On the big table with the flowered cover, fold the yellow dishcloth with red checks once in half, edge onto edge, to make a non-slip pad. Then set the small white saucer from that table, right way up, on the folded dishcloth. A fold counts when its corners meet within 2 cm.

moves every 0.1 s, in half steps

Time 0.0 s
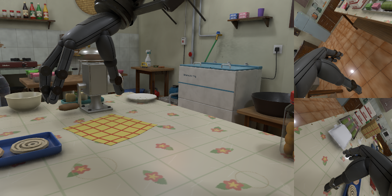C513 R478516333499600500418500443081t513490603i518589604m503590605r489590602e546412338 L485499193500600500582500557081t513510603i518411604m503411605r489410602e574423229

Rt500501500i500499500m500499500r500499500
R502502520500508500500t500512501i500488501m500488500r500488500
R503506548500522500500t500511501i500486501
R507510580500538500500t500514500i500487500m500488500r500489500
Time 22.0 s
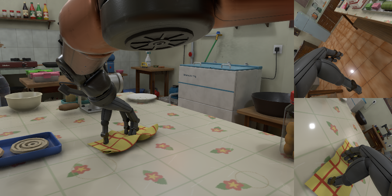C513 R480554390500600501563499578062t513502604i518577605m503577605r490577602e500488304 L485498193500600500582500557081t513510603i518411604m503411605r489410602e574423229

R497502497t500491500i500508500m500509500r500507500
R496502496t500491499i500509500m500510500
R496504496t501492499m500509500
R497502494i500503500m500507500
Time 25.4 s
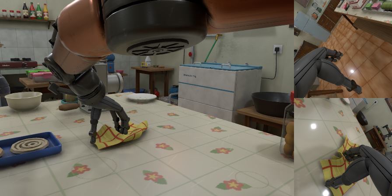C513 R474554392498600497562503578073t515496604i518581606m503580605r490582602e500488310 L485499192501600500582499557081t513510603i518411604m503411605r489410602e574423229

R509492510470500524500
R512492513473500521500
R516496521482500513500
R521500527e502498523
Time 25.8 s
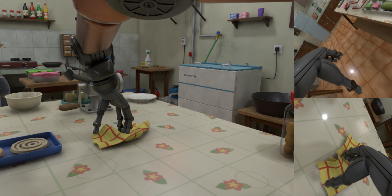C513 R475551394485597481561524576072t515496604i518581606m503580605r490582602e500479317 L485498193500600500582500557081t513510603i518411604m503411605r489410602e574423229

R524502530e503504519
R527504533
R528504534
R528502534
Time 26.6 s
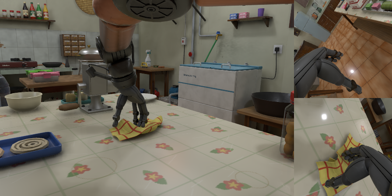C513 R485551407484597480560525576072t515496604i518581606m503579605r490582602e501478326 L485498193501600500582500557081t513510603i518411604m503411605r489410602e574423229

hold
R503502503
hold
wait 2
R498504489
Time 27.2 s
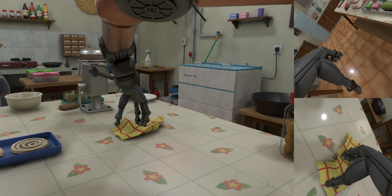C513 R486551408484597480560525576072t515496604i517581606m503579605r490582602e502478327 L485498193501600500582500557081t513510603i518411604m503411605r489410602e574423229

R493504480
R488502468
R485504462
R484504458e495500464
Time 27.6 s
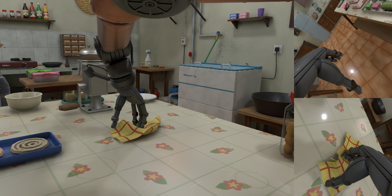C513 R484551403484597480560525576074t515496604i518582605m503582605r490582602e501478322 L485498193501600500582500557081t513510603i518411604m503411605r489410602e574423229

R484504458e496500463
R482504459e498498464
R482504459e497498470
R485504462e499496472
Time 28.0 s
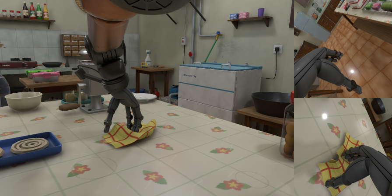C513 R481551396484597481560525576074t515496604i518582605m503582605r490582602e500477315 L485498193500600500582500557081t513510603i518411604m503411605r489410602e574423229

R490500471e498500480
R492490483500500500500
R496480496503500497500
R498472513503500489500
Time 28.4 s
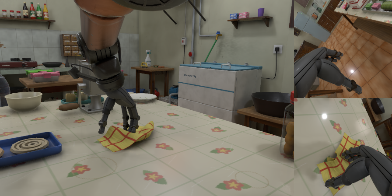C513 R479549391485597481561524576074t515496604i518582605m503582605r490582602e500477311 L485498193501600500582500557081t513510603i518411604m503411605r489410602e574423229

R497470530504498478500
R498478545503496468500
R497486554502496463500
R497490548502498469500
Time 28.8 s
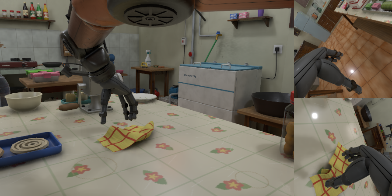C513 R479544400507598484563508578074t515496604i518582605m503582605r490582602e501482322 L485499193501600500582500557081t513510603i518411604m503411605r489410602e574423229

R498494537501498475500
R499496520501498486500
hold
hold
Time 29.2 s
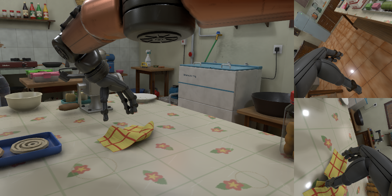C513 R479544405519597485563500578074t515496604i518582605m503582605r490582602e503486332 L485498193501600500582500557081t513510603i518411604m503411605r489410602e574423229

hold
R498500489500502500500t498508500i500495500m500494500r500494500
R496500477499506499500t498514500i500489500m500488500r500488500
R493498468497508497500t498513500i500489500m500488500r500488500
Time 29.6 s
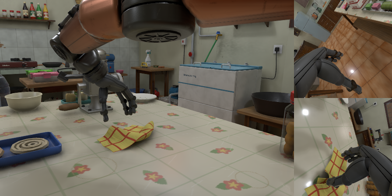C513 R479544402519597484564500577062t513502604i518577606m503576605r490577602e503486331 L485498193501600500582500557081t513510603i518411604m503411605r489410602e574423229

R492500464497508497500t499511500i500489500m500488500r500488500
R493506466497508497500t500505500i500496500m500495500r500495500
R496514471499506499500t500504500i500496500m500496500r500496500
R497520484499504499500t500503500
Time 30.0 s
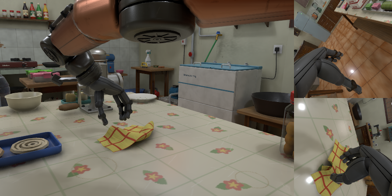C513 R477545395520596482568500573043t513512604i518568606m503566606r490567602e502486328 L485498193501600500582500557081t513510603i518411604m503411605r489410602e574423229

R499522493t501514498i500491499m500495499
R501518499t500505500i500496500m500498500
R501514501t500498500i501500500m500501500
Ri500503500m500502500
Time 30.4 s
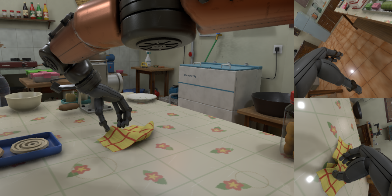C513 R477549394520596481569500573030t513520604i518562605m503563605r490565602e503489329 L485498193501600500582500557081t513510603i518411604m503411605r489410602e574423229

R500502500
hold
hold
R500500500t500505500i500495500m500495500r500495500
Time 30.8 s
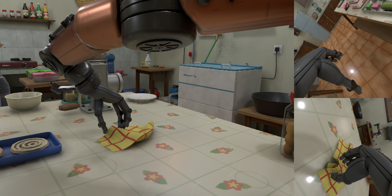C513 R477550394520596481569500573038t513514604i518564605m503565605r490565602e503489329 L485498193501600500582500557081t513510603i518411604m503411605r489410602e574423229

R500502500
Rt500505500i500495500m500495500r500495500
R501502501t500504500i500495500m500495500r500495500
R501502501t500503500i500495500m500495500r500495500
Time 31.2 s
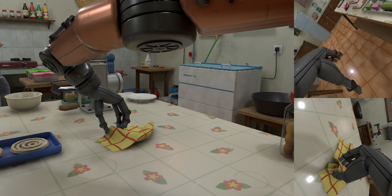C513 R477550395520596481569500573027t513520604i518559605m503559605r490559602e503489329 L485498193501600500582500557081t513510603i518411604m503411605r489410602e574423229

Rt500503500i500495500m500495500r500495500
Rt500503500i500495500m500495500r500495500
Rt500504500i500495500m500495500r500495500
Rt500504500i500495500m500495500r500495500
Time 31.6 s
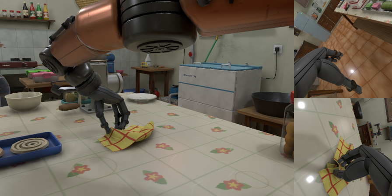C513 R477550395520596481569500573016t513524604i518552605m503552605r490552602e503489329 L485498193501600500582500557081t513510603i518411604m503411605r489410602e574423229

Rt500504500i500495500m500495500r500495500
Rt500504500i500496500m500496500r500495500
Rt500504500m500497500
Rt500504500
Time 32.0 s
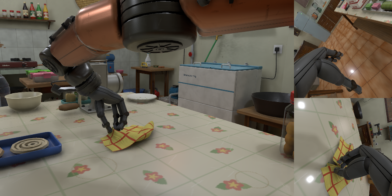C513 R477550395520596481569500573007t513528604i518547605m504547605r490547602e503489329 L485498193501600500582500557081t513510603i518411604m503411605r489410602e574423229

Rt500504500
Rt501513495i500491497m500496498r499494500
R501498499t503525488i499484493m500492496
R501492499501500501500t503524488i499484493m500491496r500494500
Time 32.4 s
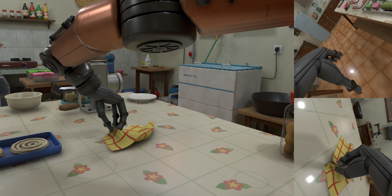C513 R477550395520596481569500573000t513533603i518545605m503545604r489543603e503489329 L485498193501600500582500557081t513510603i518411604m503411605r489410602e574423229

R501484499503500503500t502521490i499487494m501493497
R507474493508500509500t502518492i500488495m501494498e490484450
R512466489513500515500t502515494i500490496m501495498
R515464487518500517500t500511496i497493497m500496498r500497499
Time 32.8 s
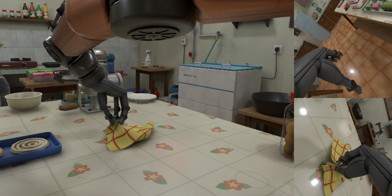C513 R479544393512599488569500573000t513532604i519544605m504545605r489541603e501486320 L485498193501600500582500557081t513510603i518411604m503411605r489410602e574423229

R516466488516500515500t500508498i498494499m500496499
R510478493509500510500t500505499i499495499m500497499
Rt500504499i499496499m500498499
R500500500m500498499r501498500
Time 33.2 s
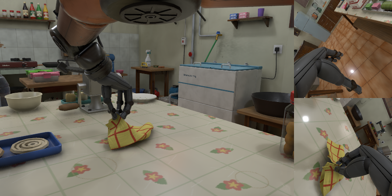C513 R480541392506600494569501573001t513531604i518544606m503544605r489539603e500482310 L485499193501600500582500557081t513510603i518411604m503411605r489410602e574423229

Rt500504499i499497499
Rt500503499i500498499
Rm500499500
R503500500t500502499
hold
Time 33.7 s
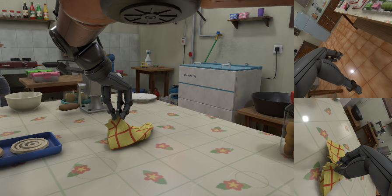C513 R480541392506600494569500573002t513530604i518544605m503544605r490538603e500482310 L485498193501600500582500557081t513510603i518411604m503411605r489410602e574423229

Rt500502500
hold
hold
hold
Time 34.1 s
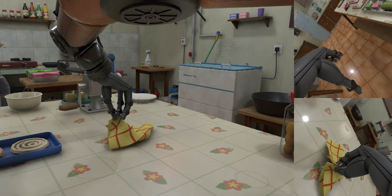C513 R480541392506600494569500573002t513530605i518544605m503544606r490538603e500482310 L485498193501600500582500557081t513510603i518411604m503411605r489410602e574423229

R494514505496504496500
R488528511491508490500
R488534513488508487500
R489532512488508489500
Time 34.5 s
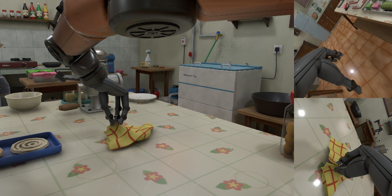C513 R478546394512599488572500570002t513530605i518544605m503544606r490538603e501486320 L485498193501600500582500557081t513510603i518411604m503411605r489410602e574423229

R495518507
hold
R500500500
R500500500
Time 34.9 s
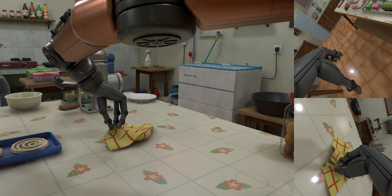C513 R478548394514598485573500568002t513530605i518544605m503544606r490538603e502488325 L485498193501600500582500557081t513510603i518411604m503411605r489410602e574423229

Rt500502499i500499500r500501500
Rt500497500i500504501m500505500r499507501
Rt500489500i500514501m500514500r498521502
Rt500484500i500520500m500519500r499526500
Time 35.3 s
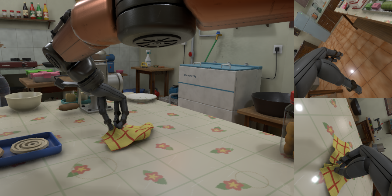C513 R478548394514598485573500568009t513527605i518548606m503549605r489545604e502488325 L485498193501600500582500557081t513510603i518411604m503411605r489410602e574423229

Rt500486500i500517499m500516500r500518499
Rm500510500r501507498
Rr501505499
hold
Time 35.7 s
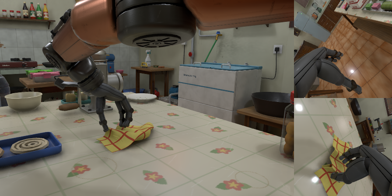C513 R478548394514598485573500568039t513514605i518565605m503565606r489563602e502488325 L485498193501600500582500557081t513510603i518411604m503411605r489410602e574423229

hold
hold
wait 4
R500498500
R500490500
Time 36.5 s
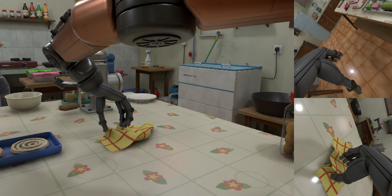C513 R478548394514598485573500568040t513513605i518565605m503566606r490566602e502488325 L485498193501600500582500557081t513510603i518411604m503411605r489410602e574423229

R501480501500502500500
R502470509500504500500
R505470520500506500500
R509480537500512500500
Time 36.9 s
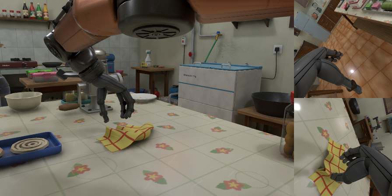C513 R478543397513598484576500565040t513513605i518565605m503566606r490566602e502485327 L485498193501600500582500557081t513510603i518411604m503411605r489410602e574423229

R513492547500516500500
R513498545500514500500
R511500533500512500500
R506498519
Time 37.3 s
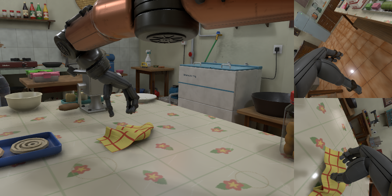C513 R481542406512598483582500557040t513513605i518565605m503566606r490566602e506486341 L485498193501600500582500557081t513510603i518411604m503411605r489410602e574423229

hold
hold
hold
R499500499497482505500t500506500i499495500m500494500r500495500
R499500499494462511500e471486432
